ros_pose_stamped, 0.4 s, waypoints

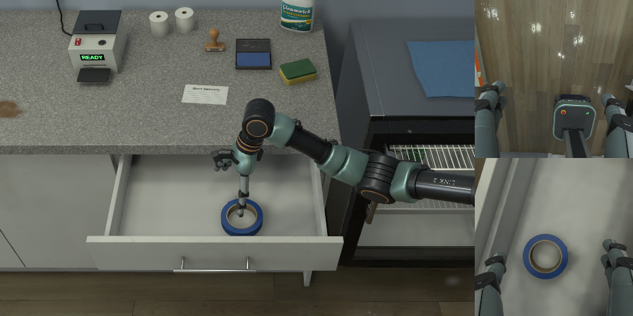R 641 -454 126, 29 11 -95, 34 -94 0, 126, tips 0 -75 146, 12 74 147, -12 74 147. L 657 237 118, 0 0 -100, 0 -100 0, 126, tips 0 75 145, 12 -74 147, -12 -74 147. Camera 602 325 1172, 2 -64 -77, -100 -1 -1
right_pose: {position: {x: 0.6412, y: -0.4537, z: 0.1263}, orientation: {x: -0.973, y: -0.172, z: -0.152, w: 0.028}}
right_gripper: {position: 0.1261}
right_thumb: {thumb_x: 0.0000, thumb_y: -0.0750, thumb_z: 0.1457}
right_index: {index_x: 0.0115, index_y: 0.0744, index_z: 0.1469}
right_middle: {middle_x: -0.0115, middle_y: 0.0744, middle_z: 0.1469}
left_pose: {position: {x: 0.6568, y: 0.2370, z: 0.1182}, orientation: {x: -1.000, y: 0.000, z: 0.001, w: 0.001}}
left_gripper: {position: 0.1261}
left_thumb: {thumb_x: 0.0000, thumb_y: 0.0752, thumb_z: 0.1454}
left_index: {index_x: 0.0115, index_y: -0.0741, index_z: 0.1465}
left_middle: {middle_x: -0.0115, middle_y: -0.0741, middle_z: 0.1465}

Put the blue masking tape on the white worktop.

right_pose: {position: {x: 0.6173, y: -0.4366, z: 0.0614}, orientation: {x: -0.959, y: -0.231, z: -0.159, w: 0.038}}
right_thumb: {thumb_x: 0.0000, thumb_y: -0.0759, thumb_z: 0.1453}
right_index: {index_x: 0.0115, index_y: 0.0745, index_z: 0.1470}
right_middle: {middle_x: -0.0115, middle_y: 0.0745, middle_z: 0.1471}
left_pose: {position: {x: 0.6570, y: 0.2370, z: 0.1181}, orientation: {x: -1.000, y: 0.000, z: 0.001, w: 0.001}}
